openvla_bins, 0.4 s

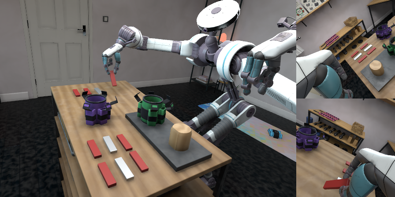R -223 -165 1166, -3 96 27, -84 12 -53, 9, tips 22 36 153, 24 76 155, 9 56 78. L 310 -29 555, -10 92 39, 94 -4 34, 19, tips 22 -31 153, 22 -86 155, 8 -54 93. Camera 463, 10 -92 -39

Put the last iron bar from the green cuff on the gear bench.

113 154 157 124 131 125 0 128 128 128 128 128 128 128 128 128 128 128 128 128 128 128 41 128 128 128 128 128 128 128 128 128
